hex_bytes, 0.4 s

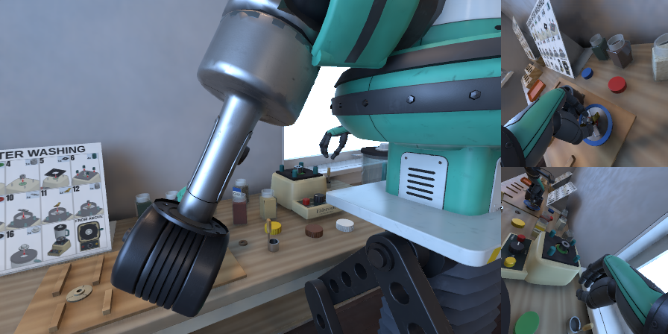R 305 193 942, -26 96 2, -96 -26 6, 10, tips 15 35 124, 21 59 125, 4 60 125, -12 60 122, -27 62 109. L -148 286 572, 0 100 0, 100 0 -6, 7, tips 15 -30 124, 16 -61 126, 6 -44 74, -10 -41 66, -21 -39 60. Base. Camera 343, -1 24 97, 100 3 0

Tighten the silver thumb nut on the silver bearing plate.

800800800800800800E5E8008008008008008008008008008008008008008008008037FD8058037FF9BEFFF8027C97F08098577E8800800800800800800800800800800800800
